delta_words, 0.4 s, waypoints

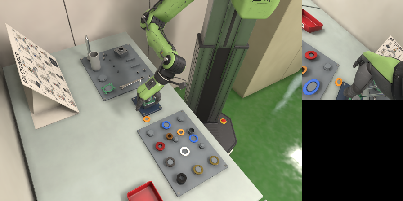R 8 788 628, -4 100 8, -90 0 -44, 50, tips 15 3 124, 15 91 127, 6 44 74, -10 40 66. Base. Camera 881, 2 77 64, 100 -3 0

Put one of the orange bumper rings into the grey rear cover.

R right 1 down 11 near 1 tipnear 5 cw 4 tipright 2 close 19t501514483i501486481m500500500r500500499 B500500500
